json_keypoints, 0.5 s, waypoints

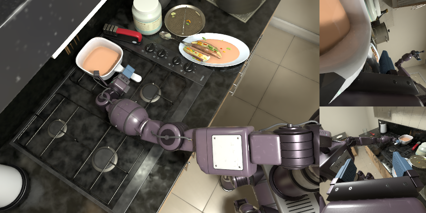R 503 -108 519, -34 93 -15, 94 34 -1, 94. L 605 654 85, 73 -68 1, -37 -39 84, 39. Camera -48 628 1130, 40 -6 -92, -23 -97 -3
{"right": {"points": [544.2, -219.7, 536.5, 449.7, -127.9, 519.7, 556.7, -88.7, 518.2]}, "left": {"points": [517.2, 735.5, 84.4, 594.2, 642.3, 110.2, 616.1, 665.3, 60.6]}}

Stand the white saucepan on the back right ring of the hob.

{"right": {"points": [544.1, -219.8, 536.7, 449.6, -128.0, 519.8, 556.7, -88.9, 518.4]}, "left": {"points": [518.2, 734.9, 89.5, 590.9, 635.4, 124.5, 621.8, 671.7, 48.3]}}
